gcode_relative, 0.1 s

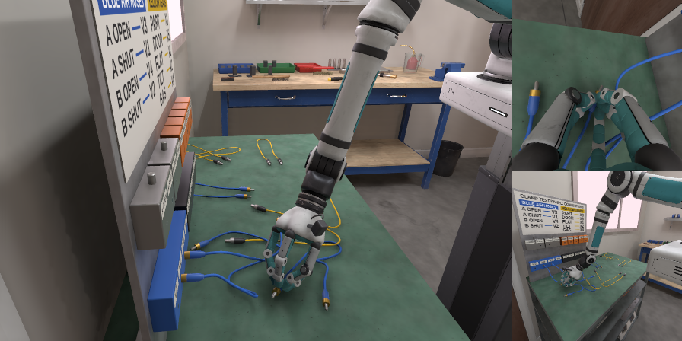R 612 315 37, 37 56 -74, 67 -72 -21, 5, tips 0 -9 144, 8 -3 144, 4 6 143, -4 14 145, -11 -7 146. Base. Camera 662 797 520, 0 -90 -45, -100 -1 1

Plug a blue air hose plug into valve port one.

G91 G1 X-1.2 Y0.1 Z17.1 A0.0 B0.0 C0.0 S0.0
M100 (thumb) 0.0 0.4 -1.1
M100 (index) -1.1 0.2 -1.0
M100 (middle) -1.1 -1.1 -1.1
M100 (ring) 1.1 -1.1 -1.1
